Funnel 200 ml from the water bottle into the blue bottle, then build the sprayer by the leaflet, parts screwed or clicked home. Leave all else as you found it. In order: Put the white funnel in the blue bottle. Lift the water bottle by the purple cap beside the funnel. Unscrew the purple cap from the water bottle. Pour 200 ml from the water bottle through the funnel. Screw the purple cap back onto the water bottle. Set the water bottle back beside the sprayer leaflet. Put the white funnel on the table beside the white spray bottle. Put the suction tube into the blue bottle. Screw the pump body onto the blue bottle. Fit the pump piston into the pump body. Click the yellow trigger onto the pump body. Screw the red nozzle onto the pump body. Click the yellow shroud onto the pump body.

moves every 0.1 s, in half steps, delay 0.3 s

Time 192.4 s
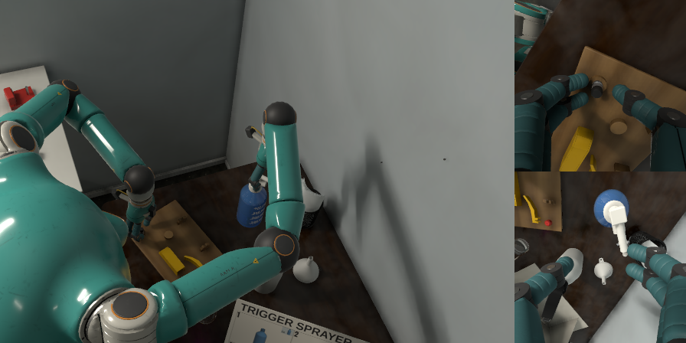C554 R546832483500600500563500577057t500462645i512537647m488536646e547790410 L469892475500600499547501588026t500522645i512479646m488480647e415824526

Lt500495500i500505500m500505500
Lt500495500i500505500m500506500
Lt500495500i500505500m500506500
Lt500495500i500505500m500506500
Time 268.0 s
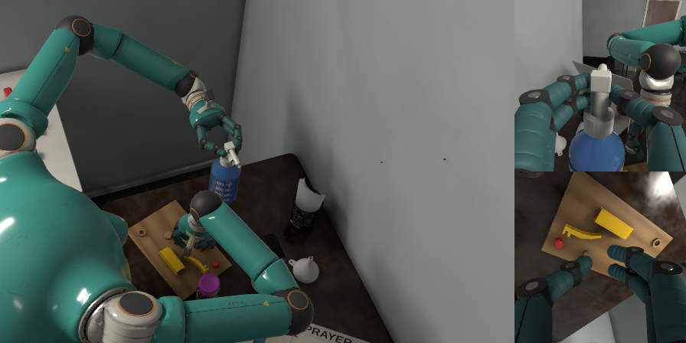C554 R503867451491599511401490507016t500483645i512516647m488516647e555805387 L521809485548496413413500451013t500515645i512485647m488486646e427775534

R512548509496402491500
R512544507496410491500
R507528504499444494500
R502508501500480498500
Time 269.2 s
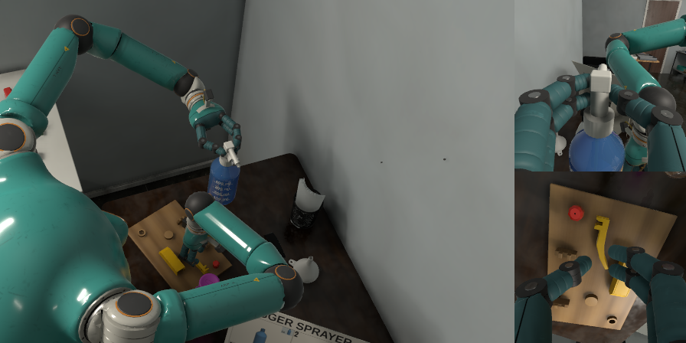C554 R507886454500600500445500416017t500482645i512516647m488517647e550807397 L520809485548496413413500451013t500515645i512485647m488486646e427775534

R500518500
R500510498m500501501
hold
R498500500
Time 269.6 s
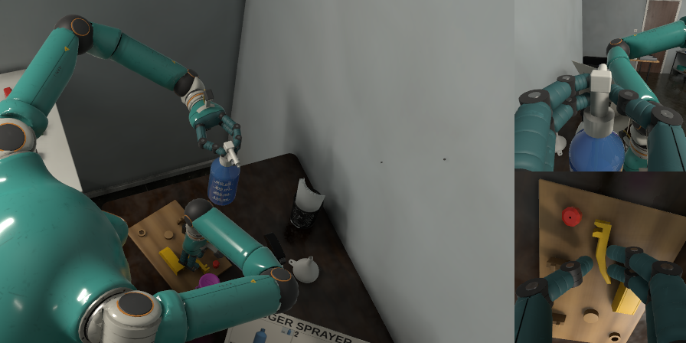C554 R507892454501600500445501416015t500484645i512515646m488515646e549811397 L520809485548496413413500452013t500515645i512485647m488486646e427775534

Rt500505500i500497501m500496500
Rt500506500i500496501m500494500 Lt500473486i500527486
Rt500506500i500495500
Rt500506500i500494500m500494500
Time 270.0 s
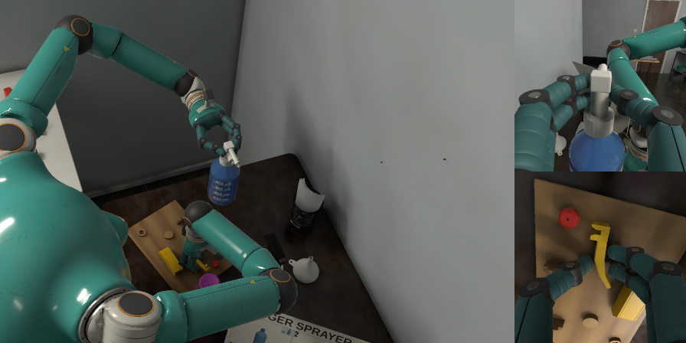C554 R507893454501600500445501416016t500483646i512516646m488516647e549811397 L520809485548496413413500451013t500515645i512485647m488486646e427775534

Rt500505497i500496498m500496498
Rt500513493i500489495m500490495
Rt500521488i500483492m500484492
Rt500523488i500482492m500483492
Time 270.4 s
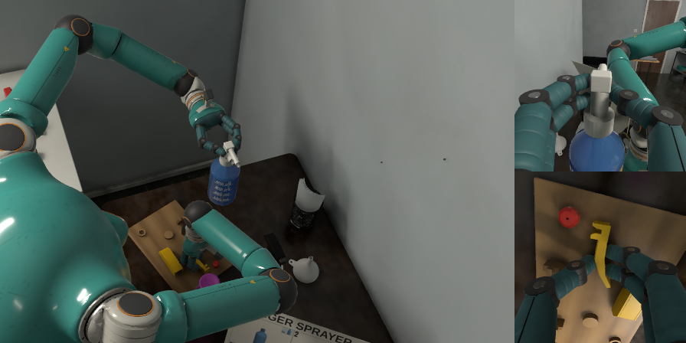C554 R507893454501600500445501416007t500488647i512512648m488512648e549811397 L520809485548496413413500451013t500515645i512485646m488486646e427775534

Rm500483492
Ri500482491
hold
hold
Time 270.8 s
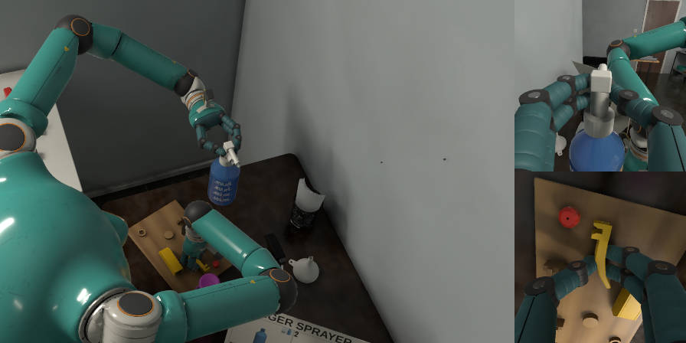C554 R507893454501600500445501416004t500490645i512512647m488511646e549811397 L520809485548496413413500451013t500515645i512485646m488486646e427775534

R500456500503494497500e513466501 L498498500498496500500
R499412502511484493500 L496496501498490499500
R493406504522466487500 L495490503500480498500
R491420504532448478500 L495488503500470498500
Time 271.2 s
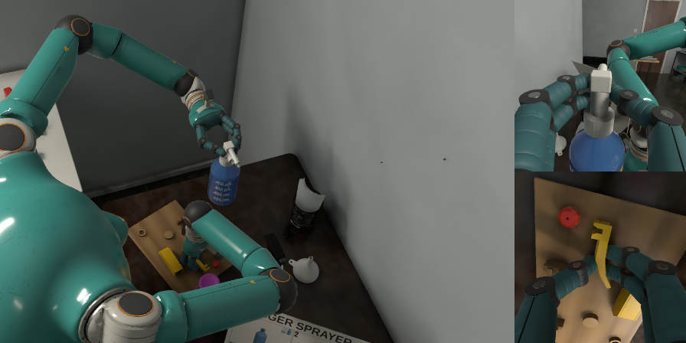C554 R507892454501600500446501416004t500490645i512512646m488511646e550808397 L521809485549496413413500451013t500515645i512485646m488486646e426775534

R494426508539440473500 L495488503498462499500
R499428513540438470500 L497492505498460500500
R510430518539440466500 L502500508498462500500
R524430523536444461500 L509506510500464498500
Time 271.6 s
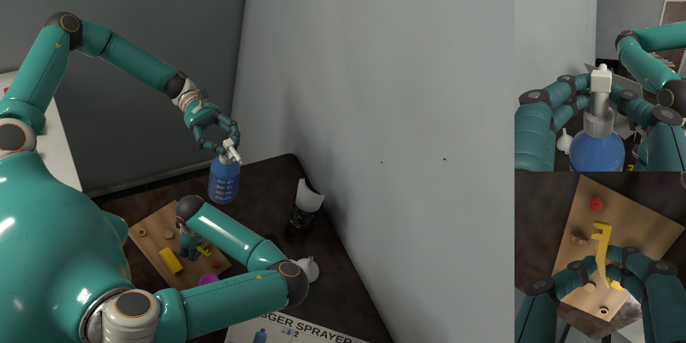C554 R506873456511597522475524406004t500490645i512512646m488511646e554796394 L520807486564494423423500436013t500515645i512485646m488486646e415775536

R540430530535450457500 L518516514500466498500
R550428538537454455500 L523522517498468500500e490544502
R559430540536458451500 L527526518498472500500
R567432542533464449500 L531526519500474498500
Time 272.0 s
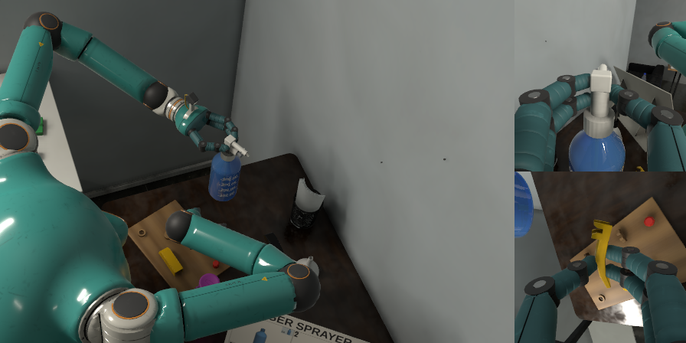C554 R510856461519582555526549417004t500490645i512512646m488511646e558785387 L522807489583493444444500417013t500515645i512485646m488486646e407782537

R574438546531468450500 L536526522500476498500
R579450547529470450500 L538526522500478500500
R581456547527474449500 L540522523500480500500
R585464548523478449500 L543518525500482500500
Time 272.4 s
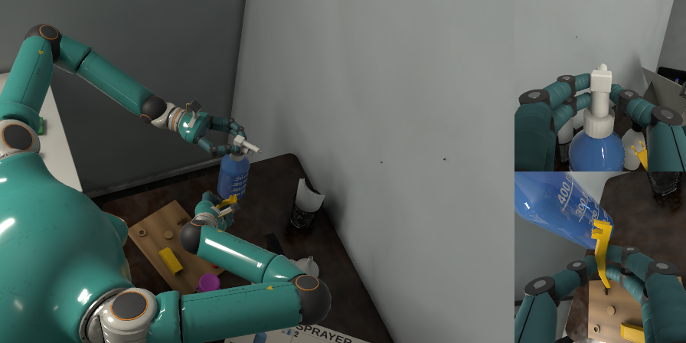C554 R523841470525556579567549445004t500490645i512512646m488511646e560779376 L528813493593492463463499407013t500515645i512485646m488486646e408793537

R590472551521482450500 L545514525502484500500
R594480550519486450500 L545510525502488500500
R594484552519490448500 L547510526500490500500
R595486554519492448500 L547508526500490500500
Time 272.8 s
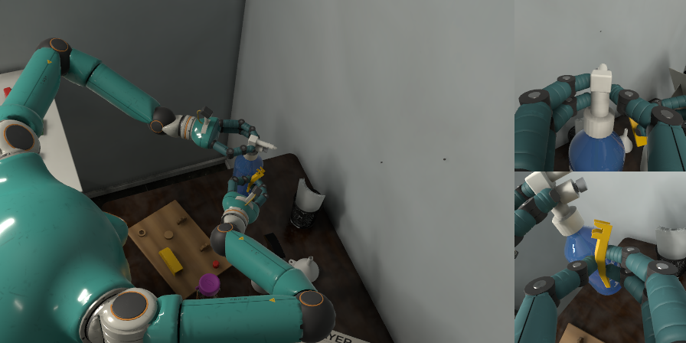C554 R542831481525530592591526467004t500490645i512512646m488511646e561780370 L538818499597492476476499403013t500515645i512485646m488486646e415799535

R597488554519490448500 L547508526500490500500
R591490549518492453500e492550527 L545506525502490500500
R556496530510496471500 L528504514
hold
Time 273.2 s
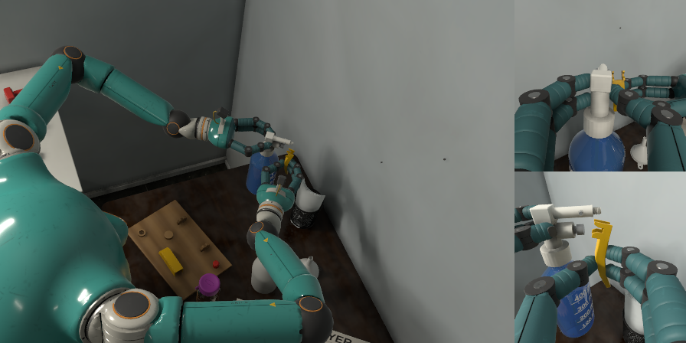C554 R563827493525508597597491476004t500490645i512512646m488511646e561789372 L548820504598492484484499401013t500515645i512485646m488486646e423802533

L498502500
hold
hold
hold
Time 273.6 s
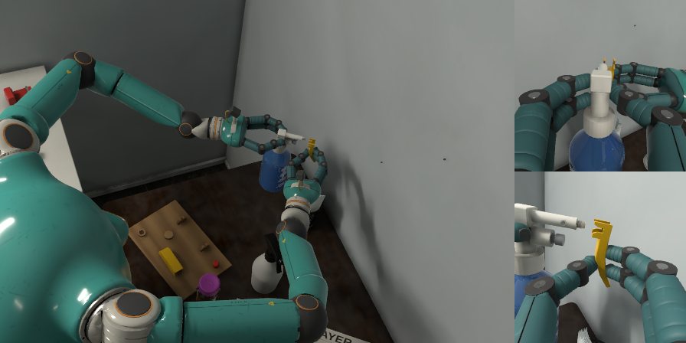C554 R573826498522498598594475478004t500490645i512512646m488511646e560792375 L553821507599492487487500401013t500516645i512485646m488486646e426803532

R500500500 L500498500
hold
hold
hold
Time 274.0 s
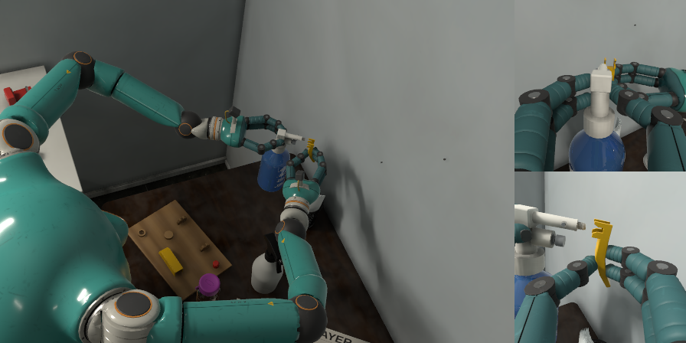C554 R573826498522498597594476478004t500490645i512512646m488511646e560792375 L553821507599492487487500401013t500516645i512485646m488486646e426803532

hold
hold
hold
R497502505498498492500
